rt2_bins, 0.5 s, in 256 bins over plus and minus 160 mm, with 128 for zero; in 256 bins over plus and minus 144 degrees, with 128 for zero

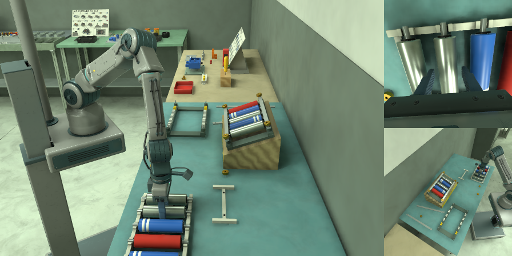R 158 -500 888, 0 0 -100, -56 -83 0, 54. Base. Camera -189 -1313 1637, 44 77 -46, 86 -51 -3

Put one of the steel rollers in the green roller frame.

0 127 128 125 128 128 128 185 128 128 128
